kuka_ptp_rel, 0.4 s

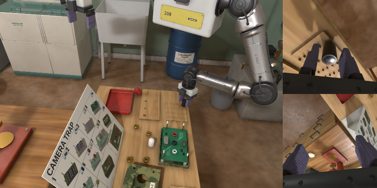R joints 68 59 -48 124 94 -115 62, 409 -300 472, 0 0 -100, 0 100 0, 94. L joints 11 38 -87 127 12 -89 69, 122 114 48, 0 0 -100, 32 95 0, 41. Torso joints 506. Base. Camera 1013 372 803, -67 -40 -63, -55 84 4

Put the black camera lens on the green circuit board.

L: PTP_REL {A1 -0.03, A2 -0.09, A3 0.02, A4 -0.18, A5 0.00, A6 0.06, A7 -0.04}
L: GRIP(20.3)
